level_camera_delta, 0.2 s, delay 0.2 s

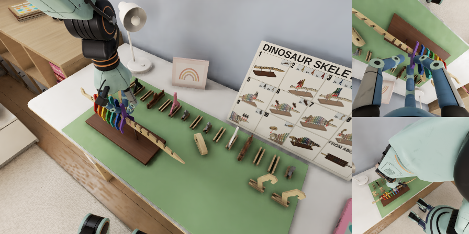R -152 425 385, 4 100 0, -84 3 54, 20, tips 0 -23 146, 14 9 148, -13 7 149. Base. Camera 600, 0 78 63, 100 0 0

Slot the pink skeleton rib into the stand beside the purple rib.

R500500500500500500515t500498500i509505499m490506499 B500500500
